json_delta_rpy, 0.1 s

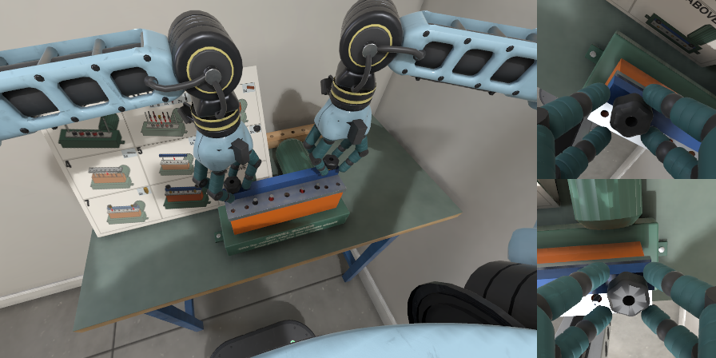R 379 -227 964, -1 0 -100, -7 -100 0, 23, tips 19 -19 131, 19 20 131, -19 19 131, -19 -19 131. L 380 -30 965, 0 0 -100, 52 -85 0, 22, tips 18 19 131, 19 -19 131, -19 -20 131, -19 19 131. Base. Head -17 52. Camera 125 -23 1295, 59 -18 -79, -29 -96 0

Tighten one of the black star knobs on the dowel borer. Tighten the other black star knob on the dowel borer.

{"right": {"position": {"x": 0.3, "y": 0.4, "z": 0.0}, "rotation": {"roll": 0.2, "pitch": 0.0, "yaw": 12.8}, "grip": 0.21}, "left": {"position": {"x": -0.2, "y": 0.0, "z": -0.4}, "rotation": {"roll": 0.0, "pitch": 0.0, "yaw": 13.1}}}
